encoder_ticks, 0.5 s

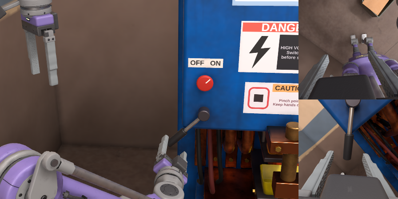R joints -9 21 125 98 37 -57, 609 66 1083, 71 71 0, 50 -50 -71, 58. L joints -3 2 32 0 83 3, 310 164 1342, 0 0 -100, 0 -100 0, 80. Torso joints 294. Camera -74 -723 1695, 55 72 -41, 79 -61 -2
1947,2286,3475,3168,2465,1399,58,2018,2076,2409,2044,2989,2079,80,294

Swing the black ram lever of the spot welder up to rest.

1916,2333,3440,3175,2435,1391,58,2018,2076,2409,2044,2989,2079,80,294
